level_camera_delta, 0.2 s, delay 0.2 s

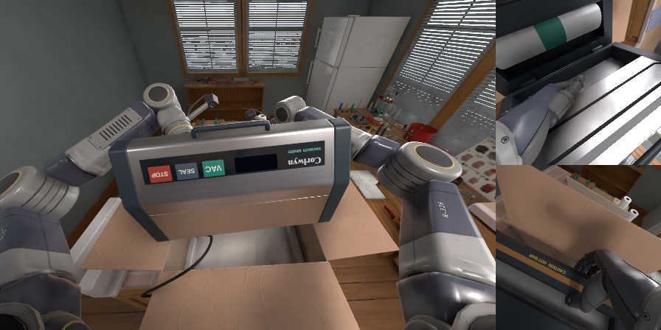R 40 414 482, -23 92 -33, -12 31 94, 54, tips 16 9 124, 23 77 126, 4 78 126, -13 78 122, -27 75 109. L -61 235 212, 45 -11 -88, -26 -96 -2, 0, tips 64 -96 79, 24 -80 105, 5 -84 111, -14 -78 105, -42 -64 90. Base. Head 0 41. Camera 1673, 0 67 75, 100 0 0

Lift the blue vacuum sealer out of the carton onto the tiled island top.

R507487505497501500485t504558478i497468490m500482494r501492499l500497500 L503492495498500505500t500500500i500500500m500500500r500495503l505510495 B482512502 E500500
